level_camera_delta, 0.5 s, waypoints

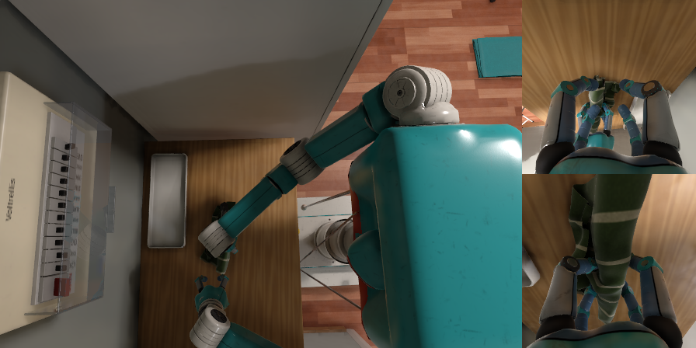R -107 1075 -3, 0 100 0, 66 0 -75, 31, tips 0 -22 122, 23 0 122, 0 23 122, -23 0 122. L -134 1010 -136, -11 95 29, -70 13 -71, 44, tips 0 29 123, 29 0 123, 0 -29 123, -29 0 123. Base. Camera 1111, 0 98 18, 100 0 0

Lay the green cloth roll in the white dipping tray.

R500493500500500500496t500502500i499500499m500498499r502500499 L500500500500500500501t500500500i501500500m500499500r499500500 B500500500
